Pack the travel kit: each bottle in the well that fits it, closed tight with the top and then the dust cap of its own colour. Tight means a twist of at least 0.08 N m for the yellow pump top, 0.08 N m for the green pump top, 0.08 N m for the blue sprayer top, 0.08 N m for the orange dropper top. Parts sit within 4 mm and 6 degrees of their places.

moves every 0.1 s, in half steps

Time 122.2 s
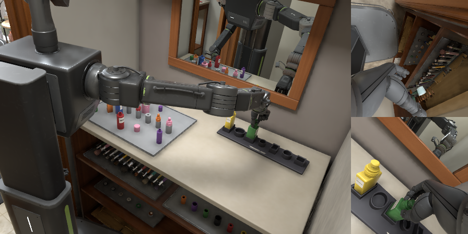C533 R600670512500600500556500583021t513521605i521553606m505555605r492534555l482533550e543602439 L394722485589478539475403502081t513510603i518411604m503410605r489410602l476412586e339649422

Rt501513496i499496498m500497498r500500498l500500499
Rt502521493i498493497m500494497l500500498
R496498499500504500500t502520493i498491497m500492497r500500497l501500498
R496498499500516500500t502518494i498490497m500491497l501500498
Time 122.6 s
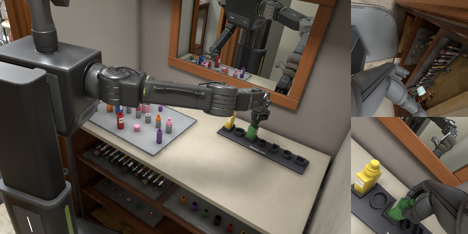C533 R600670512500600500556500583018t513524603i520553605m505555604r492534553l482533548e543602439 L394722485589478539475403502081t513510603i518411604m503410605r489410602l476412586e339649422

R496498499500530500500t502518495r500500498l501500498
R498498499500540500500r500500498l500500498
R498498499500544500500r500500498l500500498
R498498499500546500500
